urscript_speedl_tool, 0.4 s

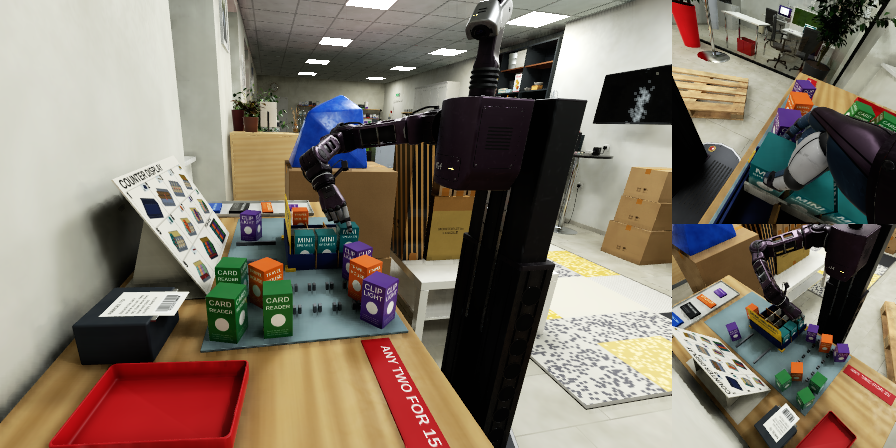R 41 266 831, 39 91 10, 19 3 -98, 31, tips 12 9 104, 12 68 105, 5 37 53, -9 36 47, -18 35 42. Base. Camera 386, 1 30 95, 100 -4 0

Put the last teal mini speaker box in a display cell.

speedl(in_tool([-0.010, 0.002, 0.023, 0.00, 0.00, 0.00]), a=5)
rq_move(206)
set_thumb([0.000, 0.000, 0.000])
set_index([0.000, 0.000, 0.000])
set_middle([0.000, 0.000, 0.000])
set_ring([0.000, 0.000, 0.000])
set_little([0.000, 0.000, 0.000])
set_base([0.000, 0.000, 0.000])
